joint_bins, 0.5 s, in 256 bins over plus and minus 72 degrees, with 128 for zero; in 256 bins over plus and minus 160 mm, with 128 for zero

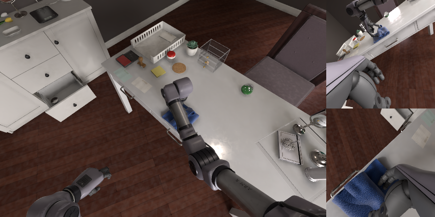R joints 30 -6 72 -5 -101 -31, 519 -235 808, -48 -31 -82, 69 45 -57, 60, tips 15 9 125, 24 84 125, 5 84 126, -11 40 66, -27 37 59. L joints -18 13 137 38 -89 -36, 321 217 847, 0 0 -100, -60 80 0, 40, tips 15 -19 124, 23 -74 125, 5 -74 126, -11 -40 66, -27 -38 59. Torso joints 450. Base. Head -20 62. Camera 220 -22 1544, 44 -16 -88, -34 -94 0

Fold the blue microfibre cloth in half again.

121 130 141 134 131 131 160 128 128 128 128 128 128 128 128 128 128 128 128 128 128 128 128 128 128 128 128 128 108 128 128 128 128 128 128 128 128 128 128 128 128 128 128 128 128 128 128 128 128 128
